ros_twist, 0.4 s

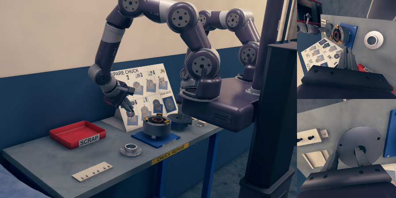R 392 -211 53, 0 -1 -100, -2 100 -1, 52. L 375 207 191, 2 -70 -71, -2 71 -70, 4. Base. Camera -486 1050 616, 64 -71 -30, -73 -68 7

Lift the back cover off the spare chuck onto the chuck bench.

right_twist: {linear: {x: 0.000, y: 0.002, z: -0.052}, angular: {x: 0.00, y: 0.00, z: 0.00}}
right_gripper: {position: 0.012}
left_twist: {linear: {x: 0.000, y: 0.000, z: 0.000}, angular: {x: 0.00, y: 0.00, z: 0.00}}
left_gripper: {position: 0.000}
cmd_vel: {linear: {x: 0.000, y: 0.000}, angular: {z: 0.000}}
